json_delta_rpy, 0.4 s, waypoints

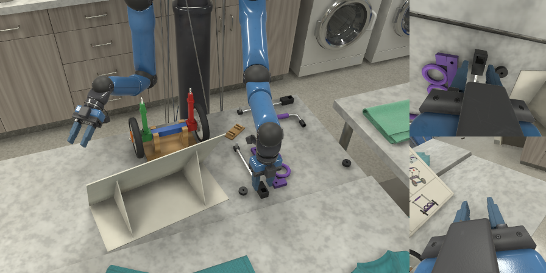R 527 -446 118, 82 -38 -43, -42 -91 0, 40. L 708 168 40, 0 0 -100, 24 -97 0, 41. Base. Camera 1556 -111 1062, -73 7 -68, 10 100 0

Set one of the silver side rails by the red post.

{"right": {"position": {"x": 0.1, "y": 0.0, "z": -0.3}}, "left": {"position": {"x": 0.3, "y": -2.2, "z": -22.6}}, "base": {"forward": 0.0, "left": 0.2, "turn_left": 0.0}}
